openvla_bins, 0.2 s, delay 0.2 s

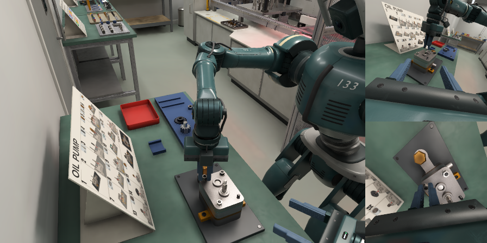R 61 150 698, 2 83 56, 100 1 -4, 12. L 231 210 553, -74 -25 62, 66 -44 61, 75. Base. Camera 631, -2 -82 -57

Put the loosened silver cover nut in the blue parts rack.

128 128 127 126 53 76 15 128 128 128 128 128 128 174 128 128 128
